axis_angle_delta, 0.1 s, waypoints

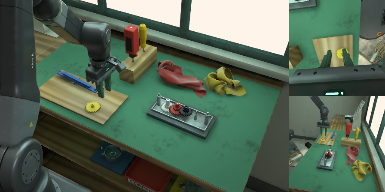R 500 56 101, 0 0 -100, -100 7 0, 31. Base. Camera -141 -452 826, 64 35 -68, 47 -88 -1

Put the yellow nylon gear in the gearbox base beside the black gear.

position: -1.6 4.3 -2.9; rotation: 0.40 -0.16 0.90 0.7
base: 0.0 0.1 0.0
